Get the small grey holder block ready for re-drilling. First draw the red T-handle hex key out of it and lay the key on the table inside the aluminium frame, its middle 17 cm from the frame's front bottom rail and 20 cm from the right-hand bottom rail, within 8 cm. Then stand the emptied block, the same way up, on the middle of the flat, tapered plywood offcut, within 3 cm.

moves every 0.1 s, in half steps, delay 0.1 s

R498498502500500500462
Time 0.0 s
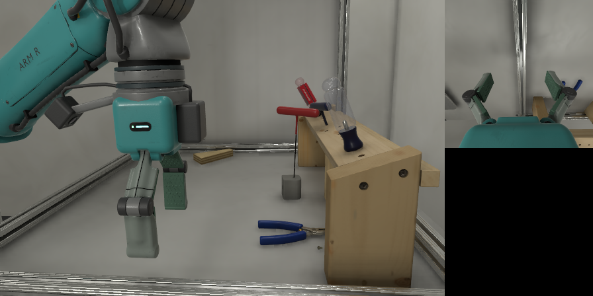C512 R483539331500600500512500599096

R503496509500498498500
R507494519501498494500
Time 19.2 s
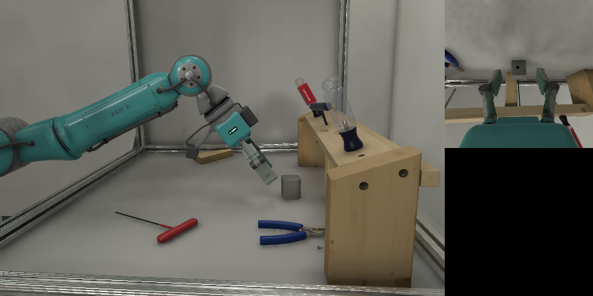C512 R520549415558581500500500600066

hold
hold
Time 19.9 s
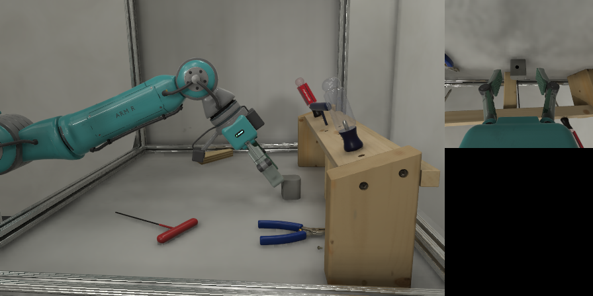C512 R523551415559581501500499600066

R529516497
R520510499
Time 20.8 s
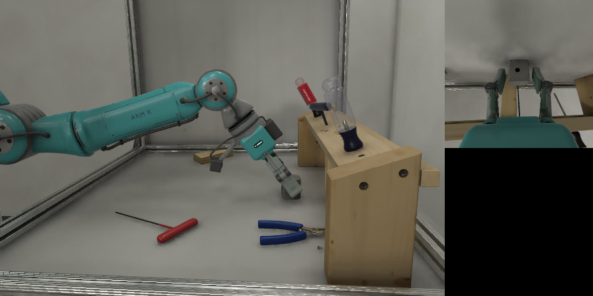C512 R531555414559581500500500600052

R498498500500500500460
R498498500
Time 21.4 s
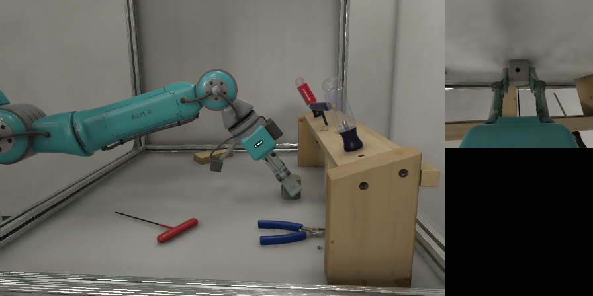C512 R531555414559581500500500600035

R498496500500500498490
hold
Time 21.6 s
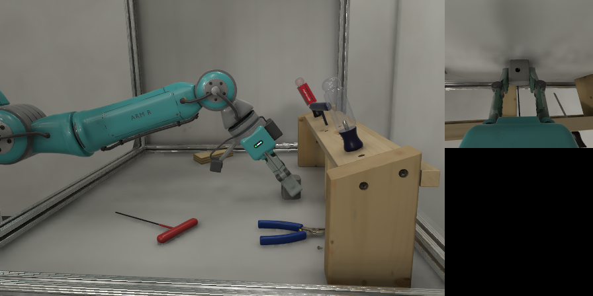C512 R531555414559580500500500600035

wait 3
R498488502
R495476503
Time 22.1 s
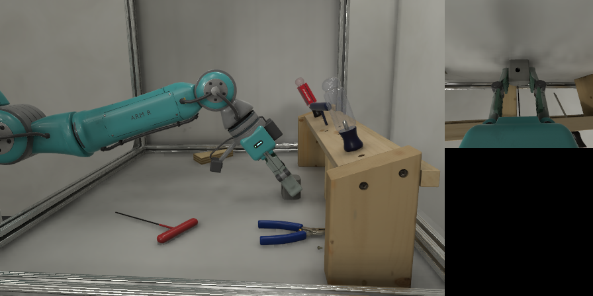C512 R531555414559580500500500600035

R492464513
R488458524500498500500
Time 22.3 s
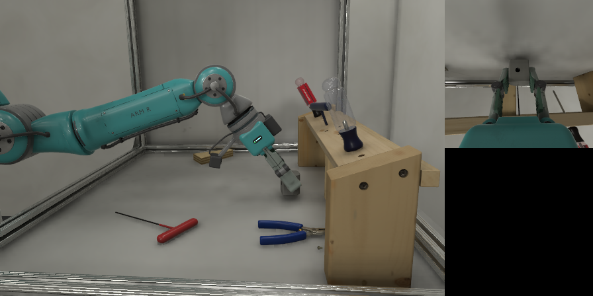C512 R530552415559580500500500600035

R474464546500494502500
R463476569500490500500
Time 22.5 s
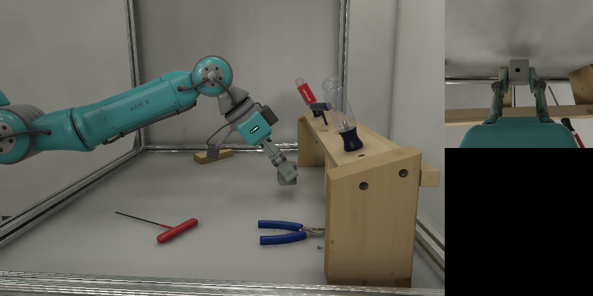C512 R529548418559580501498500600035

R455486588500488500500
R452492596500486500500
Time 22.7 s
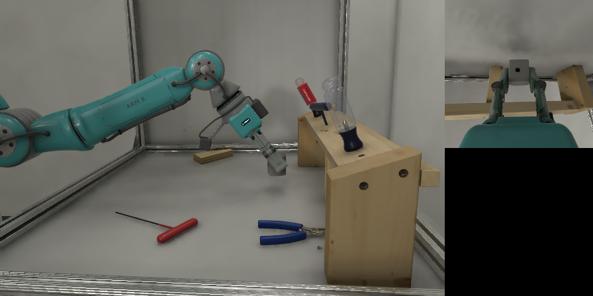C512 R524546427559581503494500600035

R450492597500484500500
R448492597500484500500
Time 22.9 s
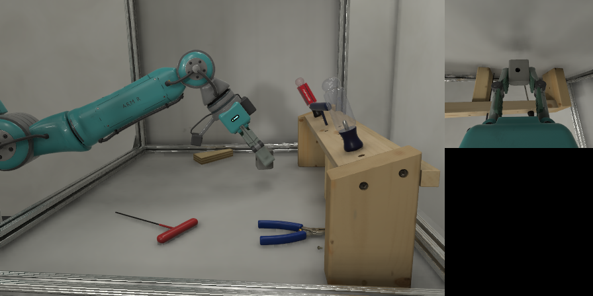C512 R519546438559580506489501599035

R448494599502484500500
R450494599502484500500
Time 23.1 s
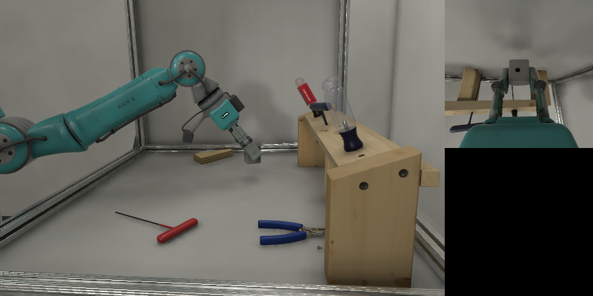C512 R513545448559580510483501599035

R450492597500484500500
R450490597500484500500
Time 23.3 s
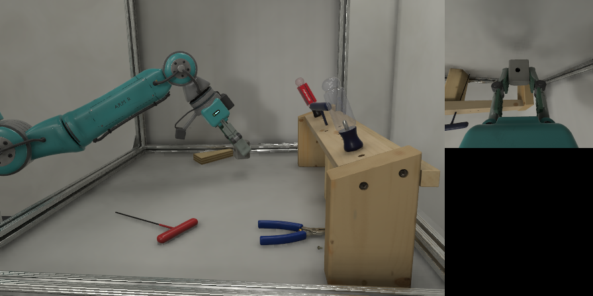C512 R508545459558580513477500597035

R448494597500486500500
R450494597500486500500
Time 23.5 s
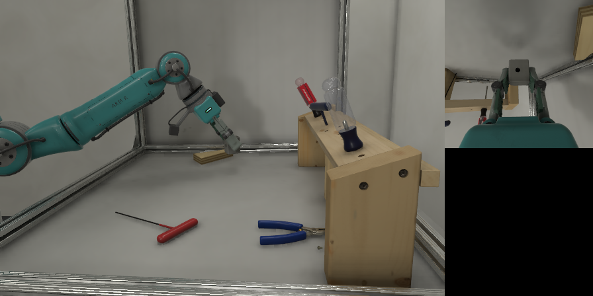C512 R502544470557580516472500596035

R450492595502484500500
R453496590502486500500
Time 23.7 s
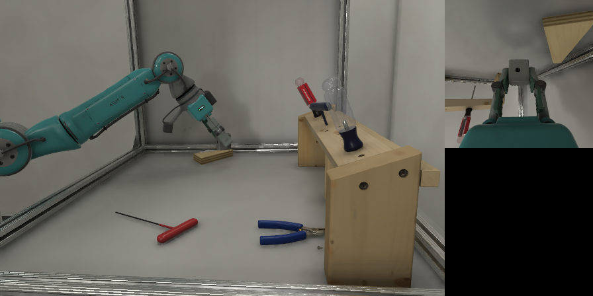C512 R497544481556580519467501594035

R459504576500488500500
R468510560500490500500
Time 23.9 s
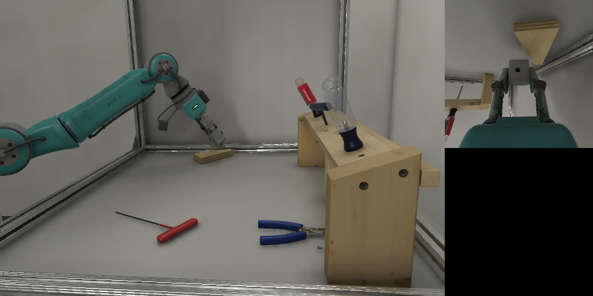C512 R492544490555580522462500593035

R478508539502492500500
R486504522
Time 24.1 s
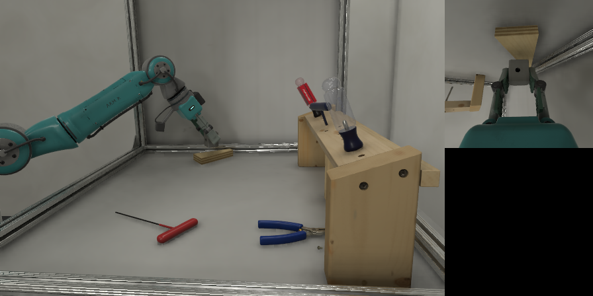C512 R489545496554581524459501591035

R492500509
hold
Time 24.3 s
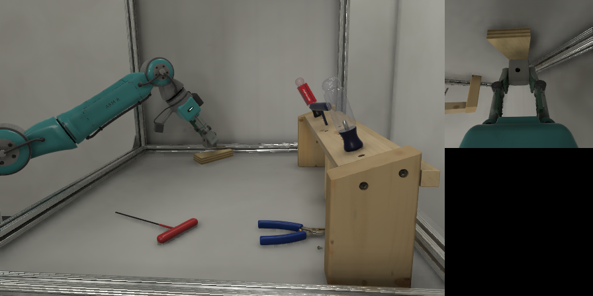C512 R487546498554580525458500591035

R498496500
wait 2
R500498498
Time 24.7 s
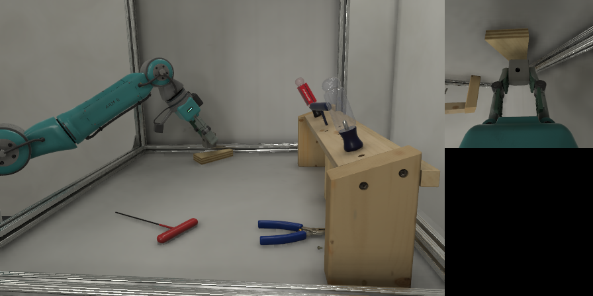C512 R487546498554580525458500591035

R502502498500498500500
R502508498
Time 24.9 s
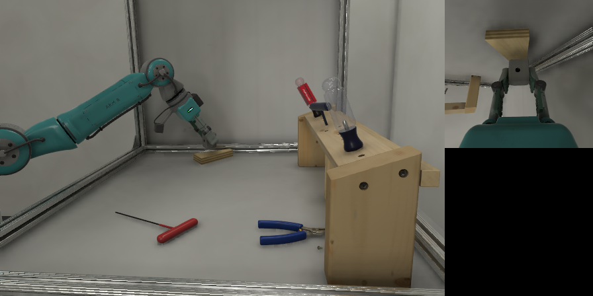C512 R488546498554580525458500591035

R504512499
R502512498
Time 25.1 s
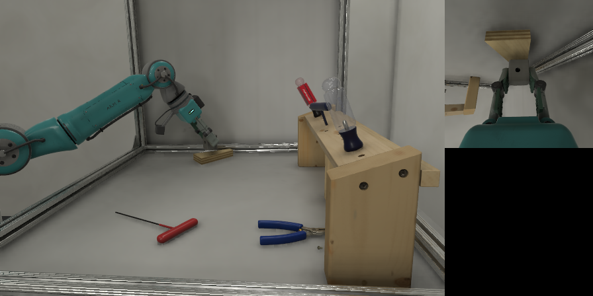C512 R488548498553581525457500590035

R500510498
R498506498
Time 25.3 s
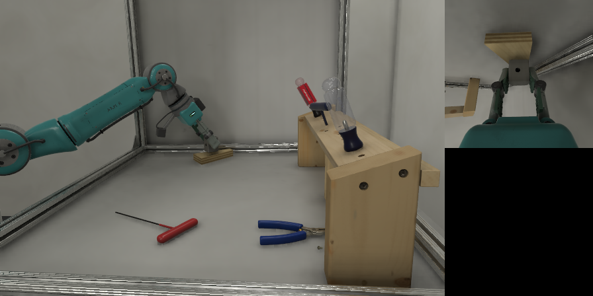C512 R489550498554581525457500590035

R498502500
R498500500
